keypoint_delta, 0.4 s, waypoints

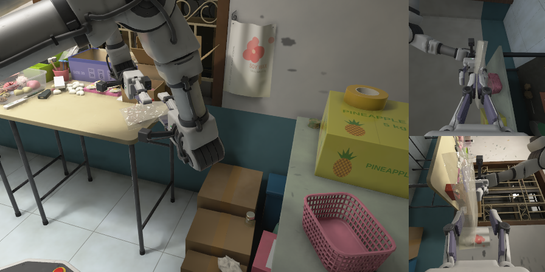R -91 321 686, -47 0 88, 0 -100 0, 53. L -144 323 722, 46 11 -88, -5 99 10, 2. Camera 1253, 2 50 86, 100 -4 0

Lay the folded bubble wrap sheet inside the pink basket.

R506497487501494501502508501 L500500500501504500501495499
